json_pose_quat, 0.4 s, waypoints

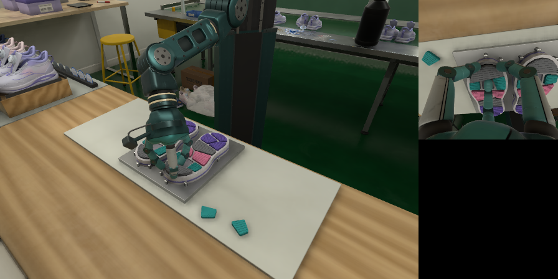R 454 -353 879, 0 0 -100, -100 -7 0, 36, tips 0 -26 152, 23 13 152, -23 13 152. Base. Camera 934 -347 1300, -79 15 -59, 19 98 -1
{"arm": {"position": [0.454, -0.353, 0.879], "rotation": [0.002, 0.732, -0.681, -0.001], "gripper": 0.036, "thumb": [0.000, -0.026, 0.152], "index": [0.023, 0.013, 0.152], "middle": [-0.023, 0.013, 0.152]}, "base": [0.000, 0.000, 0.000]}

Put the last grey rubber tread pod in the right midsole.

{"arm": {"position": [0.455, -0.353, 0.879], "rotation": [0.001, 0.729, -0.684, -0.001], "gripper": 0.037, "thumb": [0.000, -0.027, 0.152], "index": [0.024, 0.013, 0.153], "middle": [-0.024, 0.014, 0.153]}}
